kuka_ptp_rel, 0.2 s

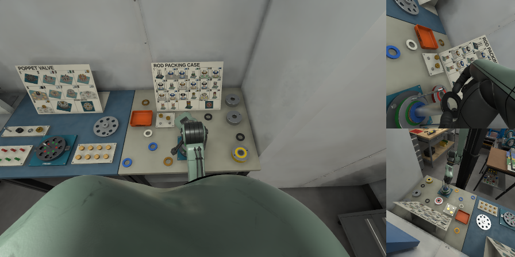R joints -39 -2 133 3 -89 -31, 417 289 189, 29 -11 -95, 41 91 2, 28, tips 23 24 130, 22 88 131, 8 54 75, -14 52 67. Torso joints 764. Base. Head 34 58. Camera 88 38 880, 44 30 -85, 56 -83 0

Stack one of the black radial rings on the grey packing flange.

PTP_REL {A1 0.79, A2 -0.27, A3 -1.00, A4 1.12, A5 1.01, A6 -0.80}
GRIP(12.4)
